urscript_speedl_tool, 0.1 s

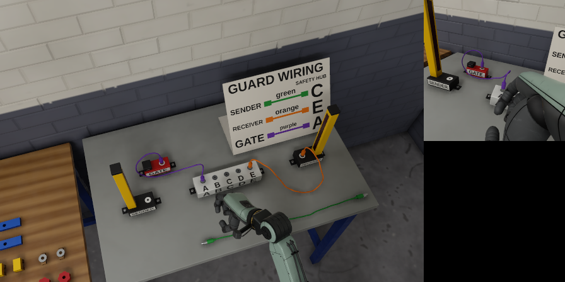R 15 1275 491, -47 88 -6, -27 -8 96, 12, tips 22 34 128, 24 79 131, 8 52 90, -13 48 80. Base. Camera 1376, -1 85 53, 100 1 0

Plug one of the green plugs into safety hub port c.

speedl(in_tool([-0.073, -0.096, 0.113, 0.07, -0.20, 0.09]), a=5)
rq_move(228)
set_thumb([0.000, 0.000, 0.000])
set_index([0.000, 0.000, 0.000])
set_middle([0.000, 0.000, 0.000])
set_ring([0.000, 0.000, 0.000])
set_base([0.000, 0.000, 0.00])
